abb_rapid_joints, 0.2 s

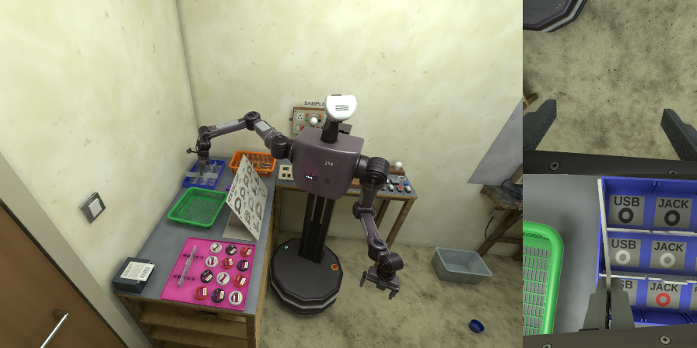R joints 81 128 -93 85 -68 4 -69, 122 -735 918, 12 -16 -98, -89 -46 -3, 2. L joints -17 0 20 119 25 -104 -43, 323 368 780, 0 0 -100, 0 100 0, 110. Torso joints 718. Base. Camera 1045 167 1818, -72 -37 -59, -46 89 0
T_ROB_R: MoveAbsJ [81.0,128.1,-93.4,85.0,-68.4,3.9,-69.0], vmax, fine, tool0;
T_ROB_R: g_MoveTo 2.2;
T_ROB_L: MoveAbsJ [-16.8,0.3,19.8,118.8,24.7,-104.4,-42.9], vmax, fine, tool0;
T_ROB_L: g_MoveTo 110.0;
Set_torso [717.9];
Set_base [0.0,0.0,0.0];

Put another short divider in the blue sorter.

T_ROB_R: MoveAbsJ [78.2,126.8,-95.1,73.9,-67.9,8.7,-72.8], vmax, fine, tool0;
T_ROB_R: g_MoveTo 0.3;
